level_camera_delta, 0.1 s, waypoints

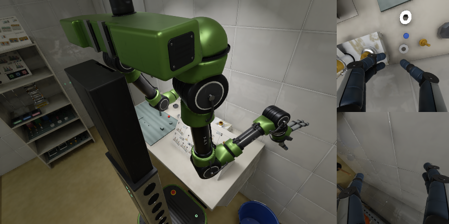R 537 644 543, 82 50 26, 43 -86 28, 126, tips 0 -75 146, 12 74 147, -12 74 147. L 95 785 1130, 4 100 -9, -34 10 93, 31, tips 0 24 145, 12 -24 147, -12 -24 146. Base. Camera 939, -7 61 79, 99 12 0

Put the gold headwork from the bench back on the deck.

R500500500t500500500i500500500m500500500 L460530550501495499501t500500500i500500500m500500500 B500500500
